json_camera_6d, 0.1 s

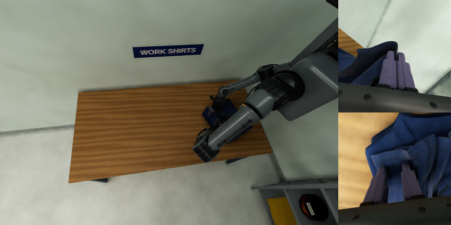R 358 8 1365, -8 44 89, 86 -41 29, 26. L 442 60 1113, 85 -44 30, 52 58 -63, 5. Base. Camera 1271, 8 -44 -89
{"right": {"position": [0.358, 0.008, 1.365], "rotation": [-0.496, -0.796, 0.349, 0.865, -0.413, 0.286], "gripper": 0.026}, "left": {"position": [0.442, 0.060, 1.113], "rotation": [-0.104, -0.688, -0.719, 0.523, 0.577, -0.627], "gripper": 0.005}, "base": [0.000, 0.000, 0.000]}

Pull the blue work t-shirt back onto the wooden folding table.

{"right": {"position": [0.363, 0.007, 1.368], "rotation": [-0.495, -0.798, 0.344, 0.865, -0.416, 0.280], "gripper": 0.031}, "left": {"position": [0.442, 0.060, 1.113], "rotation": [-0.104, -0.687, -0.719, 0.523, 0.577, -0.627], "gripper": 0.006}, "base": [0.000, 0.000, 0.000]}
